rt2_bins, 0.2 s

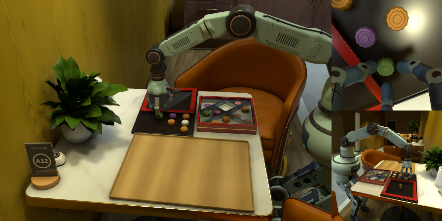R 635 17 793, 0 0 -100, 76 65 0, 32, tips 0 -24 147, 21 12 147, -21 12 147. Base. Camera 216 1231 1538, 26 -82 -50, -96 -29 -2

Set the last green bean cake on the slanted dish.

0 128 127 126 128 128 128 191 128 126 128 130 129 128 126 129 128 128 128 128
